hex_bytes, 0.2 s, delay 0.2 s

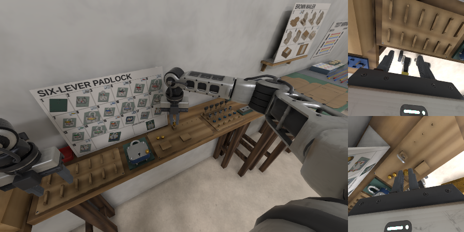R 2 403 444, 0 100 0, 100 0 -3, 14. L -345 396 164, 0 100 0, 88 0 48, 61. Base. Camera 488, 0 64 77, 100 0 0

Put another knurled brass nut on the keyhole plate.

7105D582B8017F849AFF0800800800800800800711800800800
